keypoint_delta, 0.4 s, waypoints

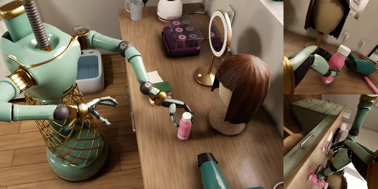R -124 772 598, 84 53 -13, 15 0 99, 81, tips 13 -9 104, 18 87 105, 3 88 105. L 153 785 562, 26 34 -90, -96 0 -27, 40, tips 13 -13 105, 18 -67 106, 3 -66 105. Camera 866, -1 74 67, 100 1 0

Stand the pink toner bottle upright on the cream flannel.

R500500501t500500500i500501500m500501501 L502503493517499505483499495t500489498i500507499m500504499
